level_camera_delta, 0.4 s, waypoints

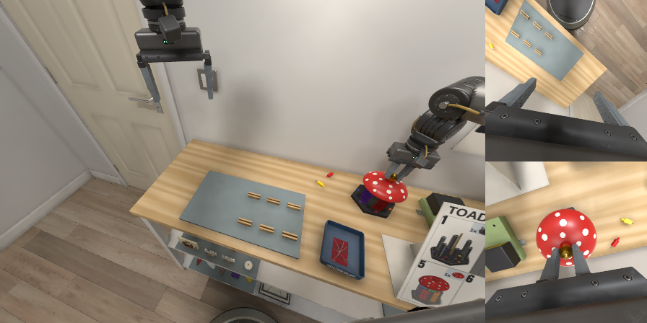R 524 474 416, 0 100 0, -93 0 36, 24. L -135 178 403, 0 100 0, -99 0 -13, 110. Base. Camera 630, 0 70 72, 100 0 0

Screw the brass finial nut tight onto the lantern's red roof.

R500500500500502500531 L500500500 B500500500
